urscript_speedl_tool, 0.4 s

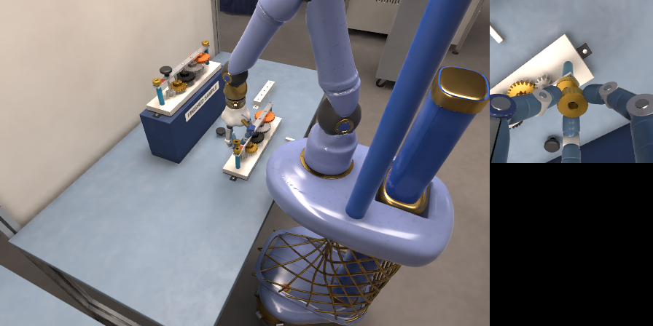R -31 663 752, 0 100 -1, -100 0 -1, 24, tips 0 -19 146, 19 11 146, -16 9 146. Base. Camera 822, 0 71 70, 100 0 0

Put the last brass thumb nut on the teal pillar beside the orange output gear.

speedl(in_tool([-0.226, -0.073, -0.038, -0.01, 0.01, -0.79]), a=5)
rq_move(239)
set_thumb([0.000, 0.000, 0.000])
set_index([0.000, 0.000, 0.000])
set_middle([0.000, 0.000, 0.000])
set_base([0.000, 0.000, 0.000])
